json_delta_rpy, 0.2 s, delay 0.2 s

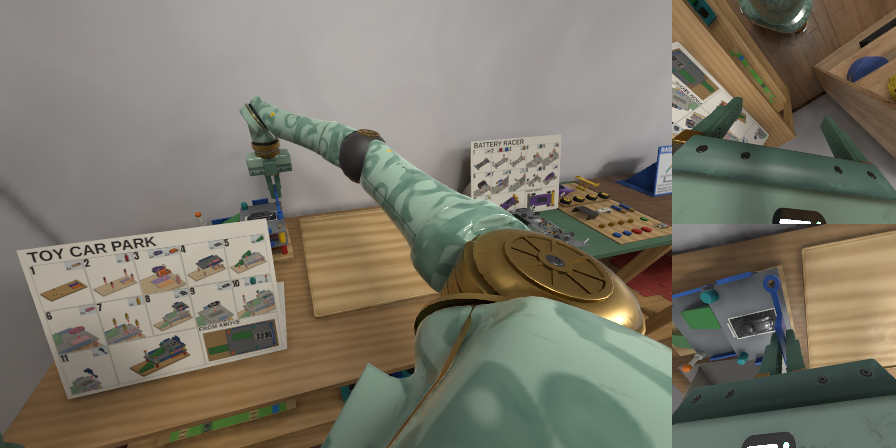R 624 -428 202, -1 0 -100, -60 -80 1, 7. L 387 139 263, -1 -1 -100, -1 100 -1, 110. Base. Head -54 39. Camera 143 -68 543, 46 -63 -62, -81 -59 0

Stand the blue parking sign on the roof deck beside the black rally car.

{"right": {"position": {"x": 0.1, "y": 0.0, "z": 0.0}, "rotation": {"roll": -0.1, "pitch": 0.3, "yaw": 0.0}, "grip": 0.00}}
